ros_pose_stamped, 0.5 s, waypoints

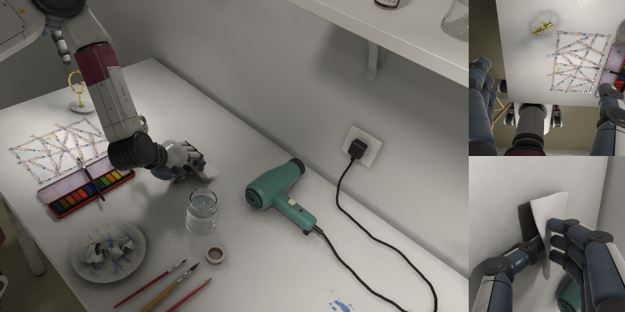R 666 -437 765, 75 2 -67, 67 1 75, 2, tips 0 -8 143, 23 9 145, 0 11 146, -23 8 145. L 528 -57 972, 0 0 -100, 0 -100 0, 126, tips 0 76 145, 23 -74 147, 0 -74 147, -23 -74 147. Camera 174 -947 1481, 58 45 -68, 69 -71 13
right_pose: {position: {x: 0.6660, y: -0.4369, z: 0.7650}, orientation: {x: 0.638, y: 0.652, z: 0.293, w: 0.285}}
right_gripper: {position: 0.0022}
right_thumb: {thumb_x: 0.0000, thumb_y: -0.0085, thumb_z: 0.1428}
right_index: {index_x: 0.0230, index_y: 0.0092, index_z: 0.1451}
right_middle: {middle_x: 0.0000, middle_y: 0.0114, middle_z: 0.1459}
right_ring: {ring_x: -0.0230, ring_y: 0.0079, ring_z: 0.1454}
left_pose: {position: {x: 0.5277, y: -0.0572, z: 0.9716}, orientation: {x: 1.000, y: 0.000, z: 0.000, w: 0.001}}
left_gripper: {position: 0.1261}
left_thumb: {thumb_x: 0.0000, thumb_y: 0.0757, thumb_z: 0.1449}
left_index: {index_x: 0.0230, index_y: -0.0741, index_z: 0.1465}
left_middle: {middle_x: 0.0000, middle_y: -0.0741, middle_z: 0.1465}
left_ring: {ring_x: -0.0230, ring_y: -0.0741, ring_z: 0.1465}

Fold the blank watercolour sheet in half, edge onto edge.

right_pose: {position: {x: 0.6619, y: -0.4355, z: 0.7603}, orientation: {x: 0.688, y: 0.705, z: 0.125, w: 0.114}}
right_gripper: {position: 0.0252}
right_thumb: {thumb_x: 0.0000, thumb_y: -0.0234, thumb_z: 0.1451}
right_index: {index_x: 0.0230, index_y: 0.0222, index_z: 0.1466}
right_middle: {middle_x: 0.0000, middle_y: 0.0219, middle_z: 0.1467}
right_ring: {ring_x: -0.0230, ring_y: 0.0220, ring_z: 0.1465}
left_pose: {position: {x: 0.5280, y: -0.0572, z: 0.9716}, orientation: {x: 1.000, y: 0.000, z: 0.000, w: 0.001}}
